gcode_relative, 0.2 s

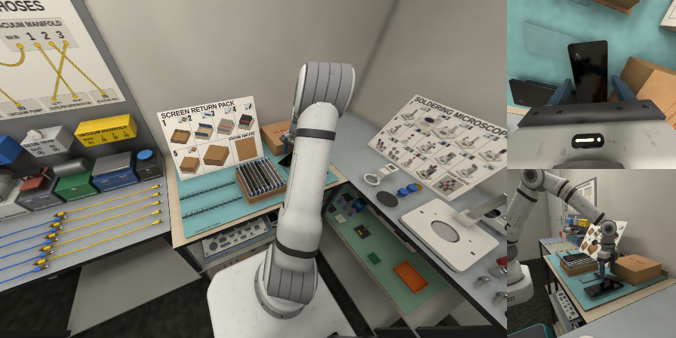R 506 -304 43, 0 0 -100, 93 36 0, 77. Base. Head -23 46. Camera -2 119 612, 64 -27 -72, -39 -92 0

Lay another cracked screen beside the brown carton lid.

G91 G1 X0.1 Y-0.1 Z-9.8
